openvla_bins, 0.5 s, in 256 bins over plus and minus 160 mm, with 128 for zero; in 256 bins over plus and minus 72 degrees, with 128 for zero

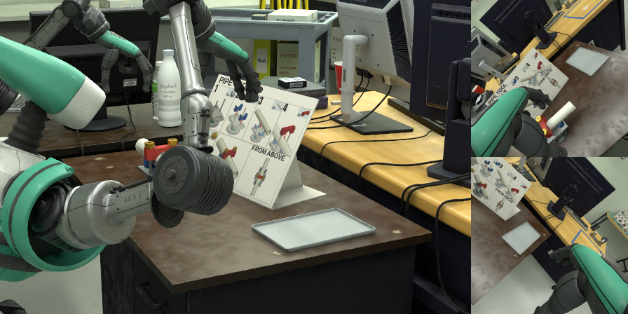R -29 -106 1434, 0 96 29, 77 -18 62, 96, tips 15 -12 123, 21 106 124, 4 106 125, -13 107 122, -28 104 102. L -257 -165 1846, 0 96 29, -96 8 -27, 78, tips 15 -1 124, 24 -93 125, 6 -95 125, -10 -40 66, -21 -39 60. Base. Camera 700, 0 -96 -29

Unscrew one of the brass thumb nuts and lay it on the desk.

128 128 128 128 128 128 255 128 128 128 128 128 128 128 128 128 128 128 128 128 128 128 140 150 191 128 163 138 132 128 118 128 128 135 128 128 137 128 127 128 128 128 128 128 128 128 128
